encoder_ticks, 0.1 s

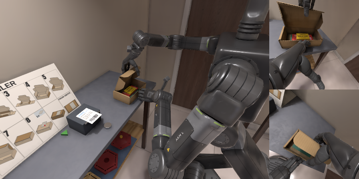R joints 81 26 -73 97 61 -95 67, 495 -63 955, -27 1 -96, 96 -1 -27, 82, tips 15 -2 124, 21 96 125, 4 96 126, -12 96 122, -28 96 106. L joints 21 24 -60 122 6 -54 88, 345 -87 830, -2 -74 -67, -100 3 0, 96, tips 15 36 106, 21 -129 107, 4 -129 109, -13 -131 104, -30 -124 85. Torso joints 284. Base. Camera 97 631 1364, 40 -74 -55, -88 -48 1
2968,2338,1217,3155,2736,970,2809,82,15,-2,124,21,96,125,4,96,126,-12,96,122,-28,96,106,2287,2322,1362,3432,2114,1429,3053,96,15,36,106,21,-129,107,4,-129,109,-13,-131,104,-30,-124,85,284,0,0,2048

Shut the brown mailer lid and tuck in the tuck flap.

2967,2338,1218,3153,2742,972,2802,80,15,-2,124,20,93,125,4,94,126,-12,96,122,-28,96,106,2287,2319,1365,3430,2112,1427,3055,96,15,36,106,21,-129,107,4,-133,107,-12,-131,104,-31,-125,84,284,0,0,2048
